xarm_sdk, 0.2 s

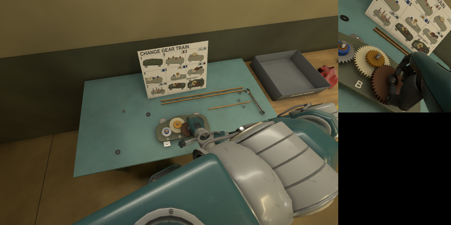R 285 -243 912, 16 -3 -99, 96 -24 16, 11, tips 18 28 107, 18 64 108, 6 44 67, -10 42 60, -22 41 54. Base. Camera 106 -32 1615, 40 -19 -90, -43 -90 0
arm.set_servo_cartesian([284.6, -242.7, 912.2, 170.7, -0.3, 75.9])
arm.set_gripper_position(100)
arm.move_thumb(17.8, 27.6, 106.8)
arm.move_index(18.0, 64.0, 107.6)
arm.move_middle(6.2, 43.8, 67.2)
arm.move_ring(-10.0, 41.7, 60.1)
arm.move_little(-21.6, 40.7, 54.5)
base.move(0.0, 0.0, 0.0)

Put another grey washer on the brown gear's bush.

arm.set_servo_cartesian([285.8, -242.8, 912.2, 175.1, -0.4, 75.5])
arm.set_gripper_position(75)
arm.move_thumb(17.7, 29.6, 105.6)
arm.move_index(18.4, 60.9, 106.5)
arm.move_middle(6.3, 43.8, 66.7)
arm.move_ring(-10.1, 41.8, 59.6)
arm.move_little(-21.2, 40.7, 54.5)
base.move(0.0, -0.1, 0.0)
